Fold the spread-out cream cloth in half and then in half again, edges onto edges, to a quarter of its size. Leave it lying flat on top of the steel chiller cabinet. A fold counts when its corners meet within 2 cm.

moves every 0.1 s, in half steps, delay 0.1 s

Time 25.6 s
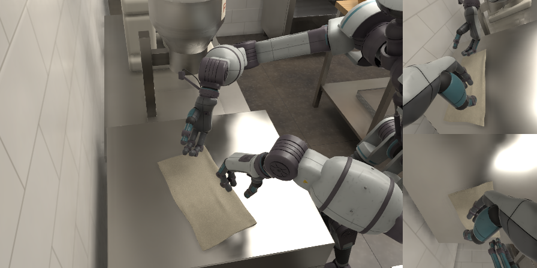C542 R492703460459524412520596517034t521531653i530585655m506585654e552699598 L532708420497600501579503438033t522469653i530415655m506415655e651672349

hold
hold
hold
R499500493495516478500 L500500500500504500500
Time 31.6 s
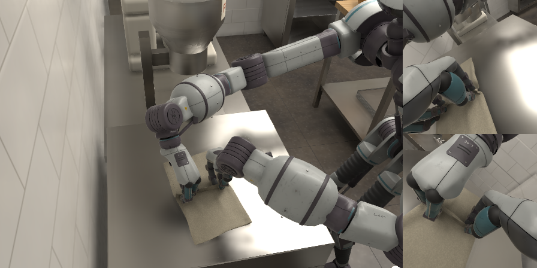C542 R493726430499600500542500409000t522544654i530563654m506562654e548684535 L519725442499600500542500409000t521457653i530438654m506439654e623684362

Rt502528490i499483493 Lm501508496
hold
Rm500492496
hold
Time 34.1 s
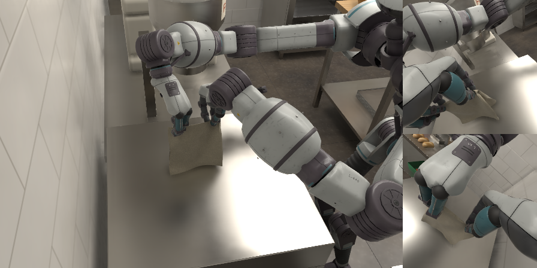C542 R486685460497600506541507409000t521545654i526564655m507560654e541665557 L513684471496599511542512410000t521455653i531438654m506439654e604671372

hold
hold
hold
hold
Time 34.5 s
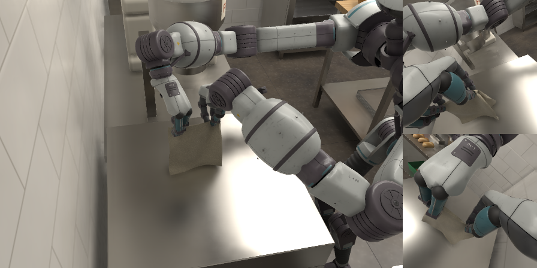C542 R486685460498600507541507409000t521545654i526564655m507560654e541665556 L512684471496599511542512410000t521455653i531438654m506439654e604672372

hold
hold
hold
hold
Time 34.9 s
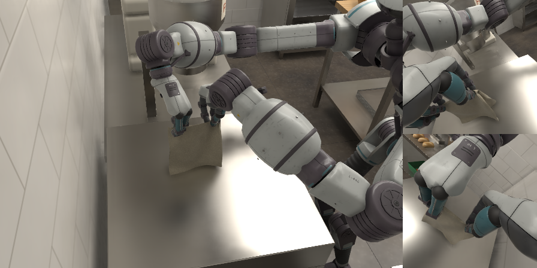C542 R486685460498600507541507409000t521545654i526564655m507560654e541665556 L512684471496599512542512410000t521455653i531438654m506439654e604672372

hold
hold
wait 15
R507498485503500503500 L508498486505500504500
R514496469506498505500 L516496470510500507500
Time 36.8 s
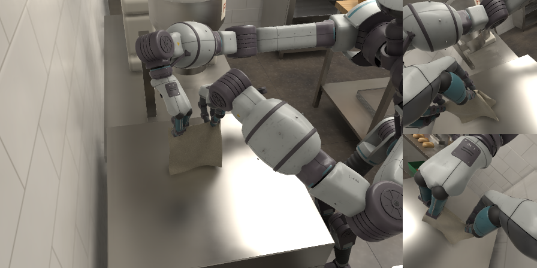C542 R487685459497600507541508409000t521545654i526564655m507560654e541665556 L513684470495599512542513410000t521455653i531438654m506439654e605672371

R523494449508498506500 L524496452512500508500
R527496440509500504500 L529498441512500508500
R532504429507500503500 L531506431513500506500
R533514423 L533516423510500502500e576514458
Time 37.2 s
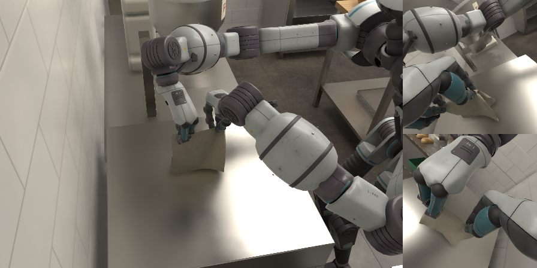C542 R492685448494599513542514410000t521545654i526564655m507560654e543661546 L518684459490597521541523412000t521455653i531438654m506439654e617676364

R534528415504500502500 L534528415506500501500e580510459
R534536410 L537536409504500502500e581508462
R536546411e516488446 L536548411
R536554415e513474457 L534554415
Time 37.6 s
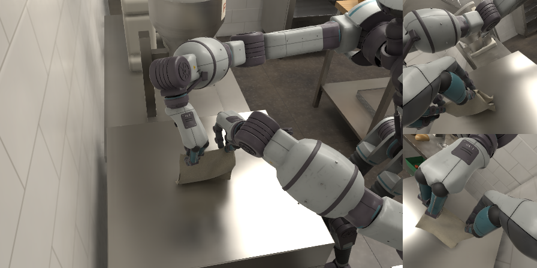C542 R499692430494599515542516410000t521545654i526564655m507560654e546660533 L525691441489596524540526412000t521455653i531438654m506439654e633679356

R531558422e515468456 L531560422
R530568424e520478450 L532568424
R529572425e524494447 L531572426
R528572427 L529572425
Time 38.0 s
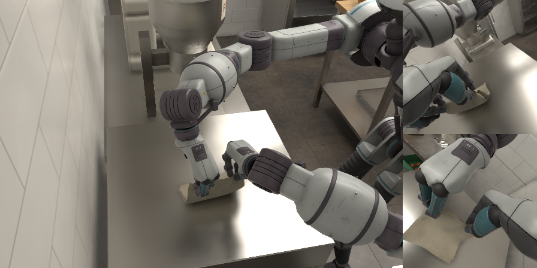C542 R505705414494599515542516411000t521545654i526564655m507560654e550656521 L531704425488596524540526412000t521455653i531438654m506439654e647680351

R526568433 L526568433
R523560440 L524562438
R522552446 L521552448
R520544452 L520544452
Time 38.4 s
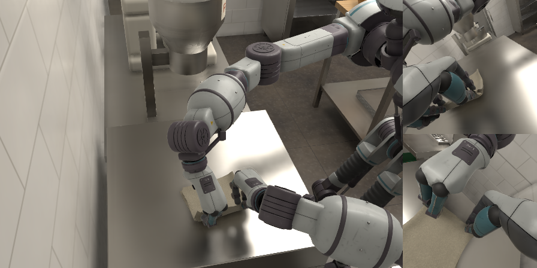C542 R509718401494599515542516410000t521545654i526564655m507560654e557661508 L535717412489596524540526412000t521455653i531438654m506439654e657682349

R518538460 L517538462
R512528468 L515530467
R506516483 L506516481
L502506495
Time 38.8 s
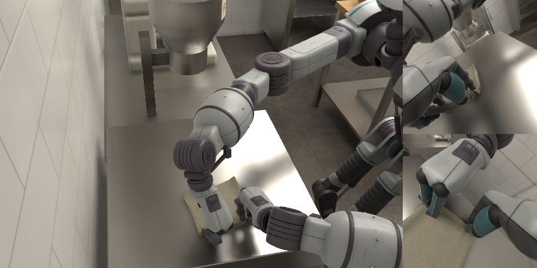C542 R512724394494599515542516410000t521545654i526564655m507560654e562664500 L538723405489596524540526412000t521455653i531438654m506439654e661682348

R499500502
R500500500
hold
Rt503527490
